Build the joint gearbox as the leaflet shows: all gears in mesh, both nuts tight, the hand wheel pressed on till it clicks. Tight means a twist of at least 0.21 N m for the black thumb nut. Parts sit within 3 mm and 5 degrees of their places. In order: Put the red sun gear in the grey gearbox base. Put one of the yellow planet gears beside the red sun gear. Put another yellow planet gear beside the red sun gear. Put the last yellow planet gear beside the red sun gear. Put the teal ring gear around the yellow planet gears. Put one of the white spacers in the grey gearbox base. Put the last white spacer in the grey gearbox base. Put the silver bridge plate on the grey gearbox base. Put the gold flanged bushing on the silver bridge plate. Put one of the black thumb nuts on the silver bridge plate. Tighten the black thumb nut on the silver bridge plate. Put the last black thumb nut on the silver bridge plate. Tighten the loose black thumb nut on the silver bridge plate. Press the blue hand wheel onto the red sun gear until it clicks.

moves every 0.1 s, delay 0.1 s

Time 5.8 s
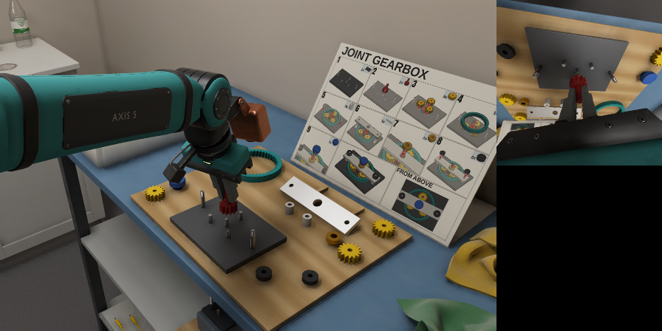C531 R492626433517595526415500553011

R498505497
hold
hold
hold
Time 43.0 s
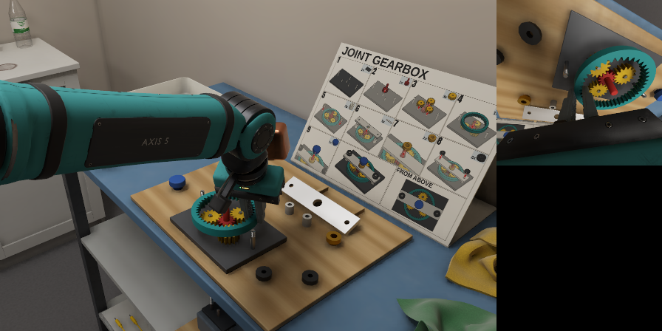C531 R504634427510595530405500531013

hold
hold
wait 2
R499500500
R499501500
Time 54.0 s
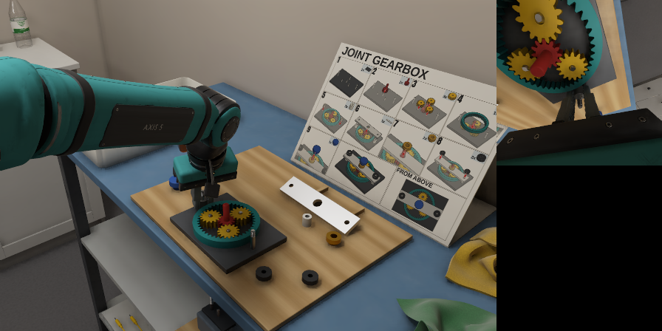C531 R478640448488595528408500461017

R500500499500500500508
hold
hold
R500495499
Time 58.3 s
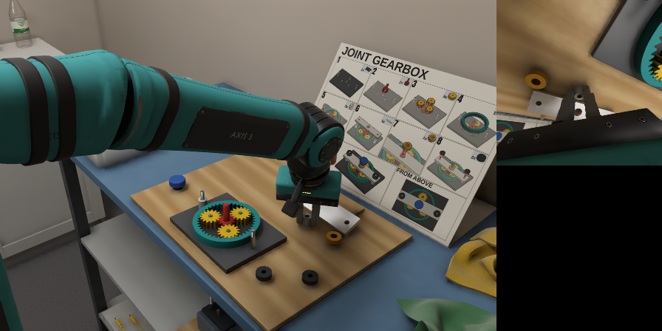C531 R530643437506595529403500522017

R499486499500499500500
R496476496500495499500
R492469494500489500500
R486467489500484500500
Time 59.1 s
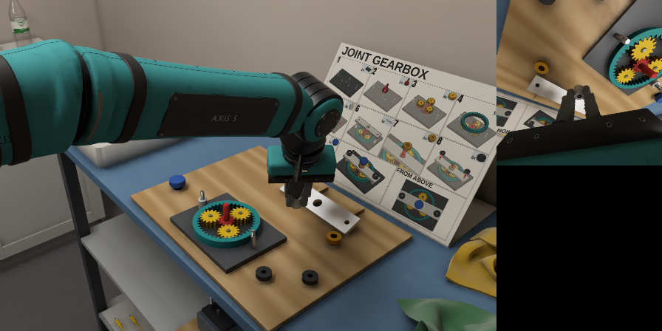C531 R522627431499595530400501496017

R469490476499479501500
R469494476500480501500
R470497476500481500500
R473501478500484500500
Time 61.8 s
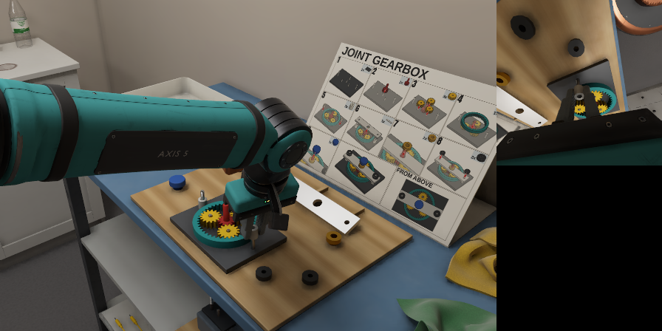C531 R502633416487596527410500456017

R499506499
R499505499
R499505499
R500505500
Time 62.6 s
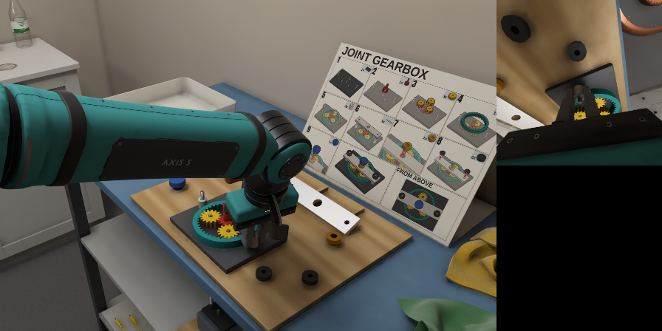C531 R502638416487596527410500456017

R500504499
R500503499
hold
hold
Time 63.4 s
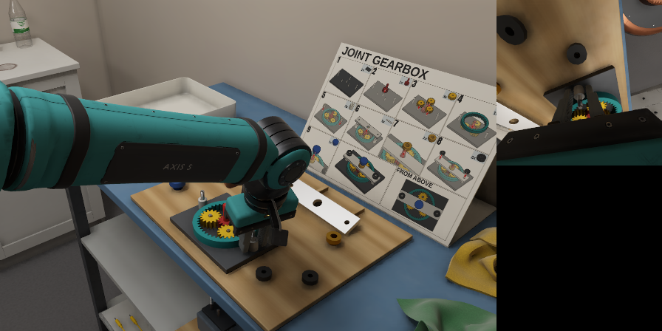C531 R502640416487595527410500456025

R500497499
R500492499
R500484499
R499474499
R500466501
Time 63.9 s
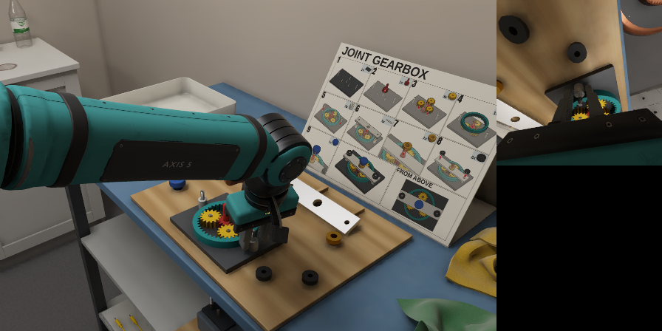C531 R503638416487595527410500456025

R507467507499499498500
R515473516499499495500
R528483528497497491500
R537490537497496487526
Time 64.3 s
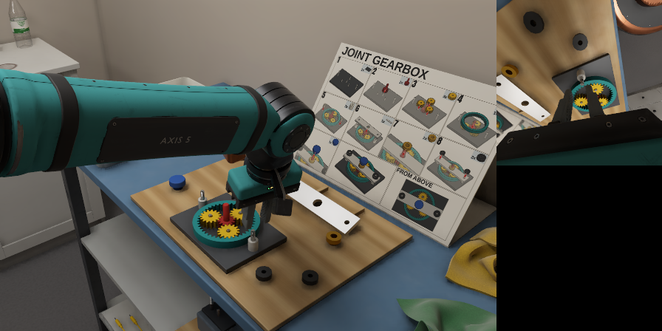C531 R505627418489596526411502455025

R544497543496495484500
R545502545497494482500
R544508545497494482500
R542513542498494482500
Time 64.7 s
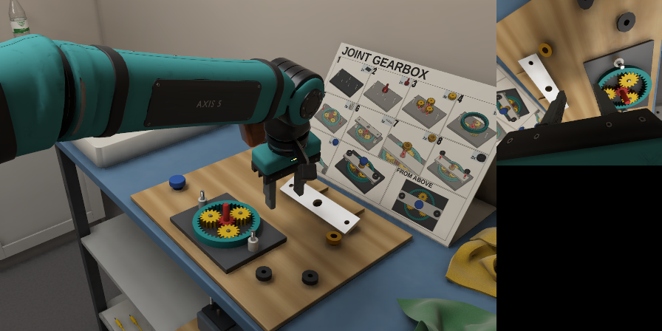C531 R520625432505598521415515450051

R535519535498496485500
R526522526499497488500
R515520516500498492500
R507515507
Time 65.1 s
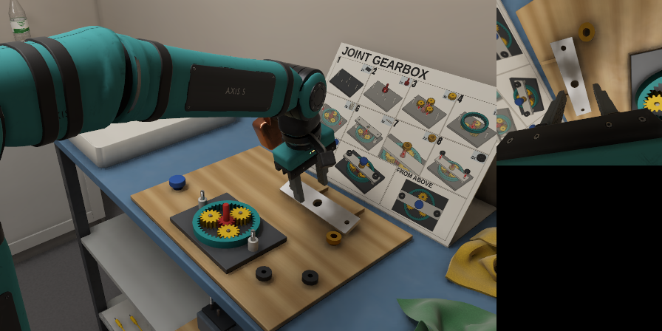C531 R533632446521596518422528444051

R502508502
R500503500500499499500
hold
hold
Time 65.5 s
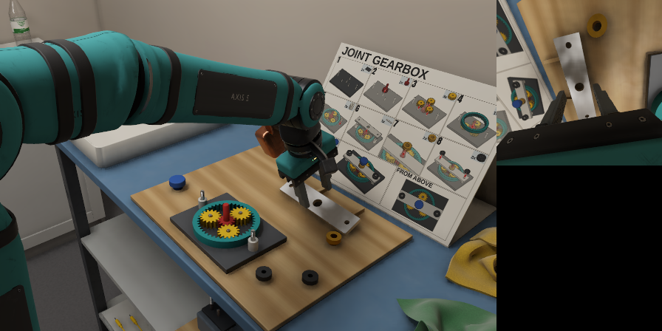C531 R535636448525595518423531444051

hold
R501503500
R502507501501500499500
R502511502
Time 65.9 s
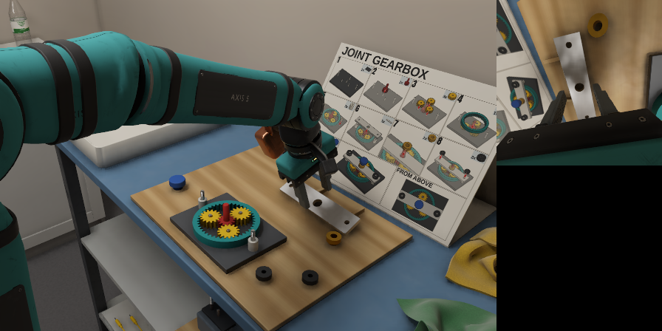C531 R535637448525595518424531443051

R502511502
R502509502
R502507501
R501504500
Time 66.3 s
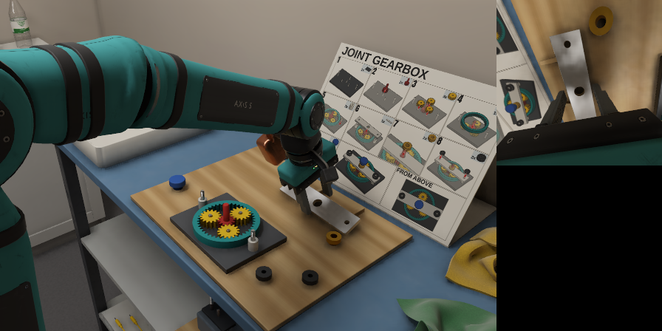C531 R536641449525595519424532443051

hold
hold
R500499500500500500484
hold
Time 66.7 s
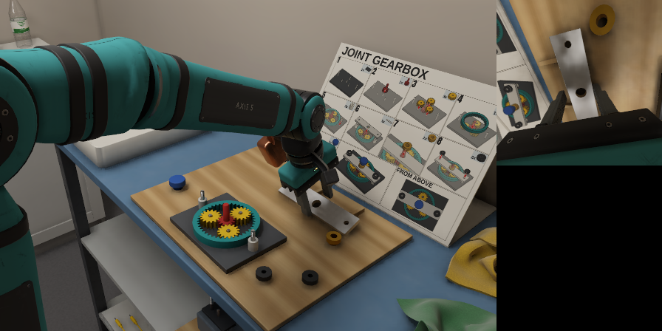C531 R536642449525595519424532443051

hold
hold
hold
hold
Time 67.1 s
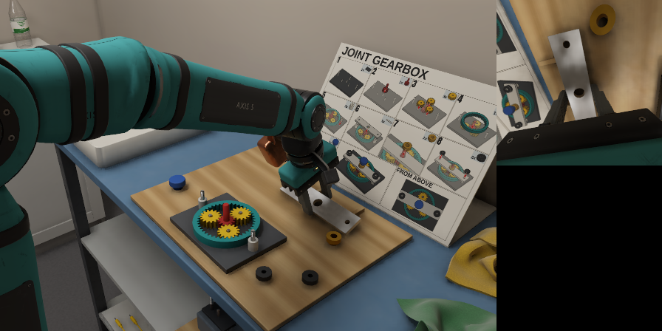C531 R537642449525595519424532443044

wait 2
R499492499
R497483499
R490469495498500502500
R479459491496500505500
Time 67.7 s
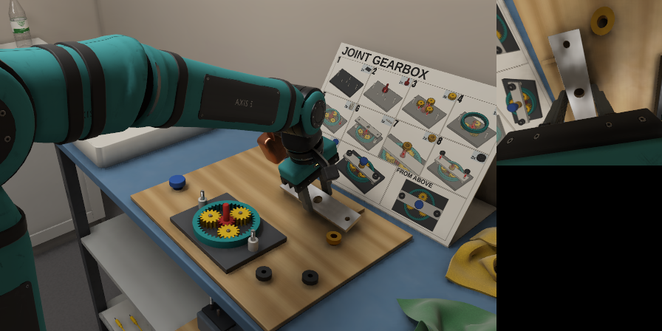C531 R536638449525595519424532443044

R464458485493500509500
R452463481491500511500
R443474477490499512500
R439482476490499512500
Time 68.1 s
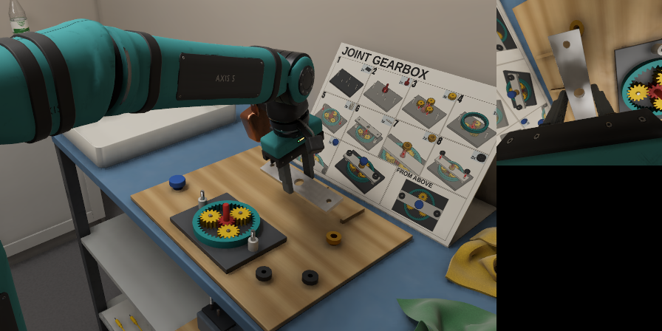C531 R523625444515598511421519441044

R437490474490499513500
R438495475490500512500
R445501477491500511500
R454505481493500509500
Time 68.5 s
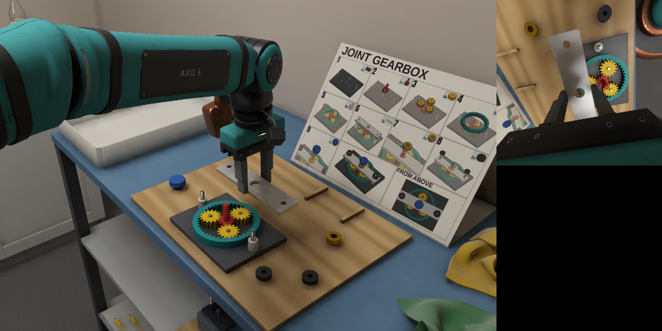C531 R501622436501600500421501439044

R469508487
R481509491498500503500
R491507496
R496505498
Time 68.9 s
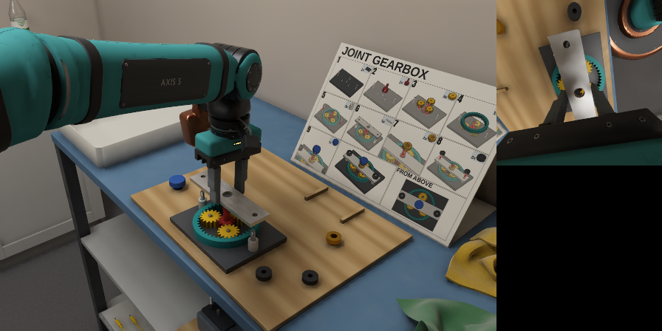C531 R491625431495600495421493439044

R499503499
hold
hold
hold
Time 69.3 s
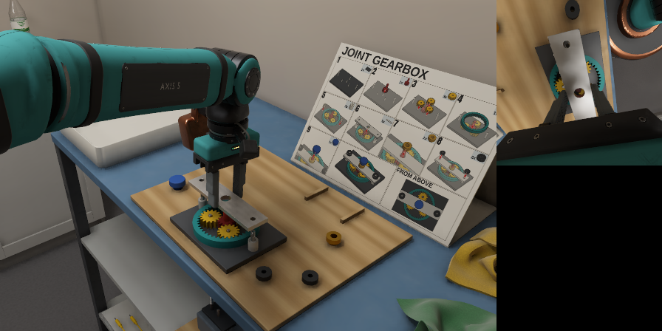C531 R490626431495600495421493439044

hold
R499499499500500501500
R499500500499500501500
R499501500499500501500
R500502500
R500503499
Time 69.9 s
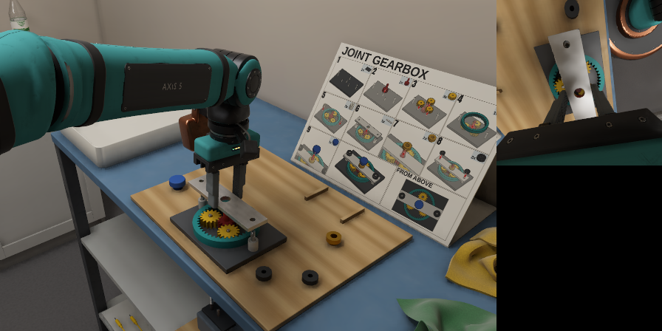C531 R490627432494600494421491439044

R500504499
R499505499
R499505499
R499505499
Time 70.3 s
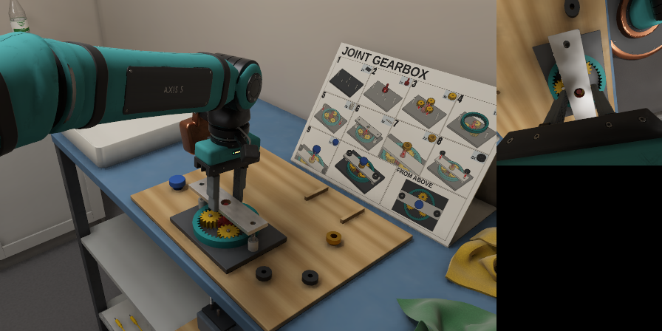C531 R490629432493600494421491439044

R500505499
R500505499
R500505499
R499505499
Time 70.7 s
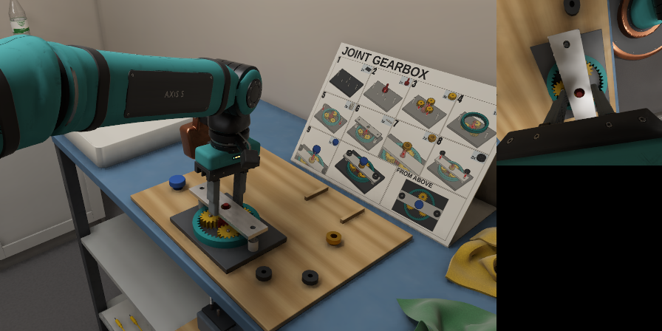C531 R490632431493600494421491439044

R499505499
R499505499
R500505499
R500505500
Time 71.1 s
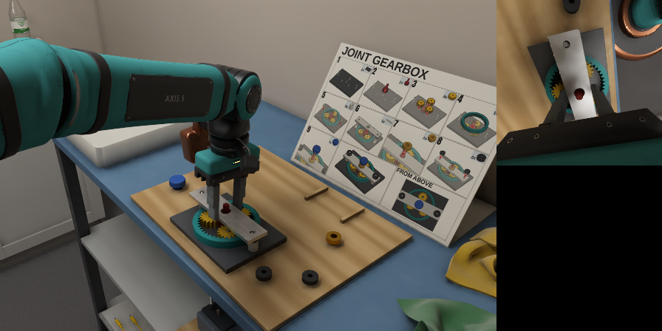C531 R490634431494600494421491439044

R500505500
R500504499
hold
R499500499
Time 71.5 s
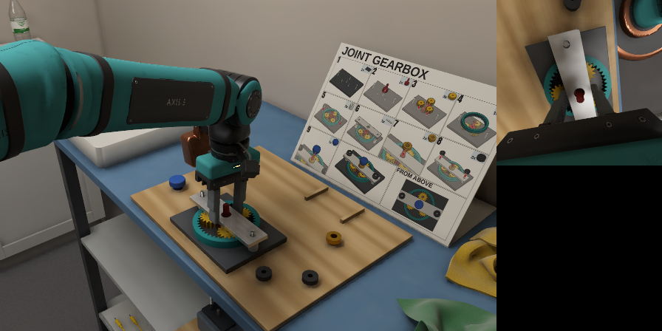C531 R490636431493600494421491439044

hold
hold
R500500499500500500514
R500500499500500500507
hold
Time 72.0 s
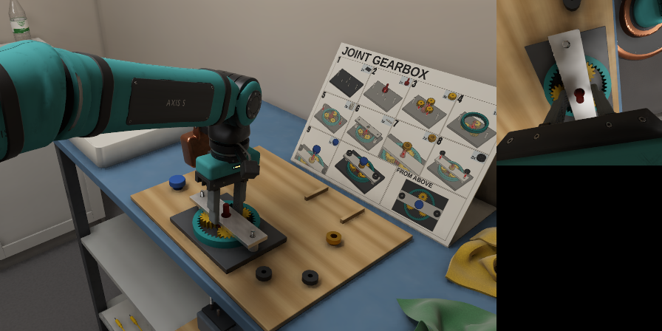C531 R490636431494600494421491439044

hold
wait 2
R499496499
R499490499
R500480499
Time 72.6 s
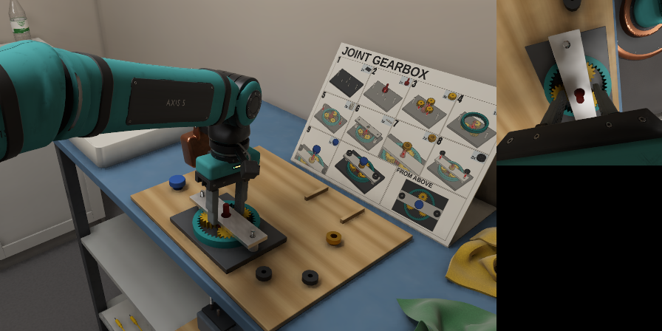C531 R490636431494600494421491439051

R501472499
R508470498501504501500
R520475496502510501500
R532483494504518502491
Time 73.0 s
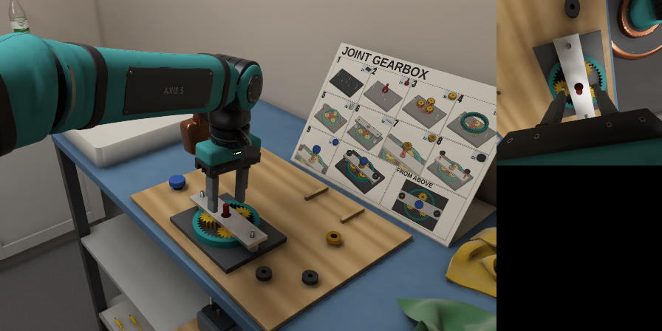C531 R491628431493600494420491440051

R541490493506525501500
R544495493508529501500
R545498493509531500500
R544500492509532499500
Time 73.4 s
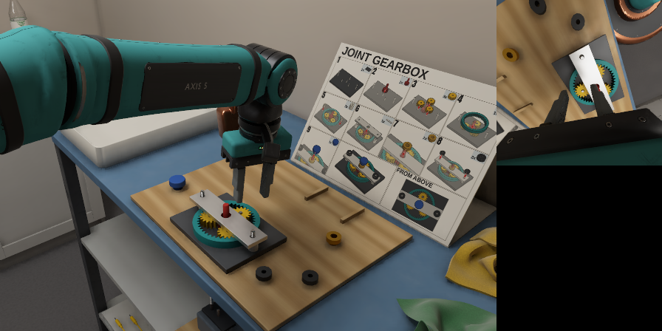C531 R504623429491600503407493463042

R544502492508532498500
R544505492508532497500
R544507493508531497500
R543510493507531496500
